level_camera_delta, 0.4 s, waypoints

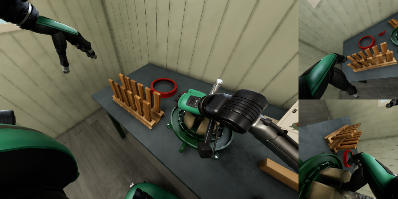R 143 328 261, 38 81 44, -78 2 63, 65, tips 15 6 124, 21 87 126, 4 87 126, -13 87 122, -27 89 109. L -251 141 349, 0 100 0, -39 0 -92, 96, tips 15 12 123, 21 -106 124, 4 -106 125, -13 -107 122, -28 -104 102. Base. Camera 516, -5 70 71, 100 7 0

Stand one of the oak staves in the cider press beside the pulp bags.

R495489494500500500499t500500500m500500500r500501500l500500500 L500500500 B500500500
